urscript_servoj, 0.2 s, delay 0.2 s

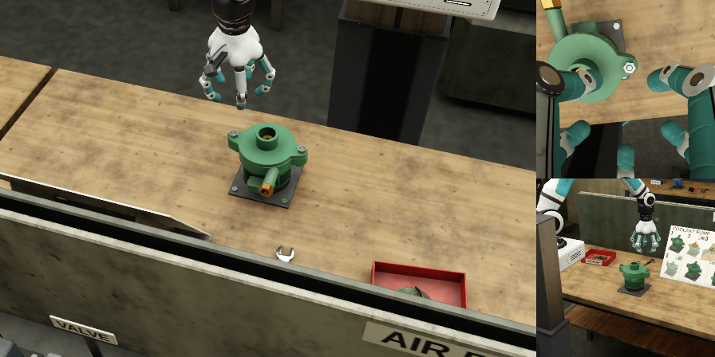R joints 33 25 113 0 41 120, 467 -262 250, 0 0 -100, -89 -46 0, 74, tips 0 -46 147, 42 -14 147, 26 36 146, -26 36 146, -42 -14 146. Torso joints 830. Base. Camera 1366 54 1090, -62 -17 -76, -27 96 1
servoj([0.5737, 0.4391, 1.9808, 0.0002, 0.7170, 2.0911])
rq_move(136)
set_thumb([0.000, -0.046, 0.147])
set_index([0.042, -0.014, 0.147])
set_middle([0.026, 0.036, 0.146])
set_ring([-0.026, 0.036, 0.146])
set_little([-0.042, -0.014, 0.146])
set_torso([0.830])
set_base([0.000, 0.000, 0.0000])

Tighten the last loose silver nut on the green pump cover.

servoj([0.5722, 0.2601, 2.1623, -0.0002, 0.7202, 2.0931])
rq_move(94)
set_thumb([0.000, -0.058, 0.147])
set_index([0.056, -0.018, 0.147])
set_middle([0.034, 0.047, 0.146])
set_ring([-0.034, 0.047, 0.146])
set_little([-0.055, -0.018, 0.146])
set_base([0.000, 0.000, -0.0001])
